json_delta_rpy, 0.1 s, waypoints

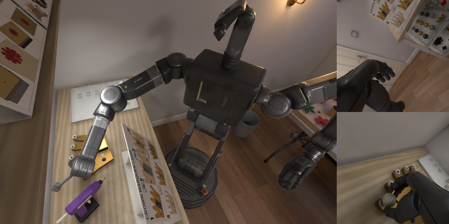R 563 -396 66, 0 0 -100, -17 -99 0, 27, tips 15 24 125, 24 67 126, 6 65 125, -10 43 56, -22 42 51. L 114 435 162, 35 27 -89, -77 63 -11, 60, tips 15 -9 124, 21 -84 125, 4 -84 125, -12 -85 122, -27 -84 111. Base. Camera 632 90 896, -58 -31 -75, -53 85 5

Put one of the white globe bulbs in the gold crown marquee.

{"right": {"position": {"x": 0.0, "y": -0.5, "z": -0.4}, "rotation": {"roll": 0.0, "pitch": 0.1, "yaw": 0.0}, "thumb": {"thumb_x": 0.0, "thumb_y": -1.0, "thumb_z": 0.0}, "index": {"index_x": 0.0, "index_y": 1.0, "index_z": 0.0}, "middle": {"middle_x": 0.0, "middle_y": 1.0, "middle_z": 0.0}, "ring": {"ring_x": -0.1, "ring_y": 0.3, "ring_z": -0.2}, "little": {"little_x": 0.5, "little_y": -0.4, "little_z": 0.4}}, "left": {"position": {"x": -0.2, "y": 0.0, "z": 0.0}, "thumb": {"thumb_x": 0.1, "thumb_y": 0.3, "thumb_z": 0.0}, "index": {"index_x": 0.0, "index_y": 0.4, "index_z": 0.1}, "middle": {"middle_x": 0.0, "middle_y": 0.2, "middle_z": -0.3}, "ring": {"ring_x": -0.1, "ring_y": -1.7, "ring_z": 0.0}, "little": {"little_x": -0.9, "little_y": -3.3, "little_z": -1.5}}, "base": {"forward": 0.0, "left": -0.3, "turn_left": 0.0}}
